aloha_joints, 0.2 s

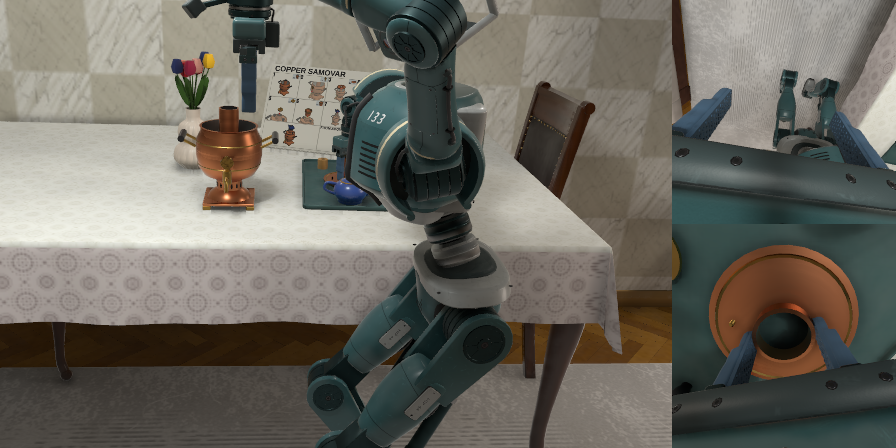R joints 82 127 -107 85 -83 67 -166, 66 -694 809, 0 0 -100, 84 54 0, 62. L joints -13 144 46 95 145 -101 40, 352 224 1230, 0 0 -100, 0 -100 0, 110. Torso joints 339. Base. Camera 334 1353 1466, -11 -92 -37, -99 9 5
[-0.223, 2.507, 0.804, 1.655, 2.533, -1.768, 0.696, 1.00, 1.439, 2.217, -1.871, 1.492, -1.451, 1.174, -2.905, 0.57, 0.339, 0.000, 0.000, 0.000]

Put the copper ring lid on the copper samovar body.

[-0.223, 2.505, 0.803, 1.655, 2.532, -1.768, 0.695, 1.00, 1.404, 2.240, -1.798, 1.519, -1.441, 1.220, -2.899, 0.49, 0.340, 0.000, 0.000, 0.000]
